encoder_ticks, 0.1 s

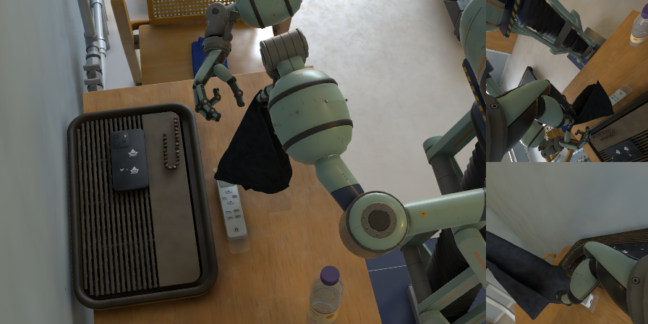R joints 46 47 -56 58 144 -67 -24, 562 -248 190, -41 84 -37, 90 43 -2, 47, tips 15 16 124, 24 78 125, 6 78 125, -10 40 66. L joints 87 9 -70 89 95 -90 -108, 507 -100 401, 52 -37 -77, 85 10 52, 0, tips 16 -41 125, 25 -50 125, 7 -49 127, -10 -43 56. Torso joints 481. Camera 691 818 1578, -8 -55 -83, -99 15 0
2569,2581,1405,2705,3681,1280,1776,47,15,16,124,24,78,125,6,78,125,-10,40,66,3035,2151,1256,3057,3131,1025,818,0,16,-41,125,25,-50,125,7,-49,127,-10,-43,56,481

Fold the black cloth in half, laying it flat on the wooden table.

2569,2580,1405,2705,3681,1280,1776,47,15,16,124,24,78,125,6,78,125,-10,41,67,3035,2151,1256,3057,3131,1024,818,0,20,-79,105,19,-34,117,4,-30,115,-10,-43,56,481
